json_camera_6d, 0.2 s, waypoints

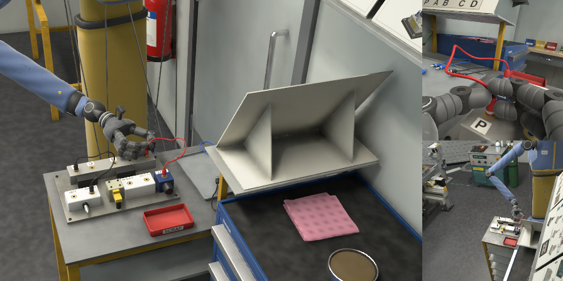R -203 29 1752, 73 49 -48, -66 32 -68, 0, tips 0 -13 159, 15 3 161, -15 12 161. Base. Camera 1116, 6 -82 -57
{"arm": {"position": [-0.203, 0.029, 1.752], "rotation": [0.175, -0.811, -0.558, -0.659, 0.325, -0.679], "gripper": 0.000, "thumb": [0.000, -0.013, 0.159], "index": [0.015, 0.003, 0.161], "middle": [-0.015, 0.012, 0.161]}, "base": [0.000, 0.000, 0.000]}

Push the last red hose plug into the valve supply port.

{"arm": {"position": [-0.203, 0.037, 1.757], "rotation": [0.181, -0.808, -0.560, -0.658, 0.324, -0.680], "gripper": 0.000, "thumb": [0.000, 0.004, 0.148], "index": [0.015, -0.009, 0.152], "middle": [-0.015, -0.004, 0.152]}, "base": [0.000, 0.000, 0.000]}
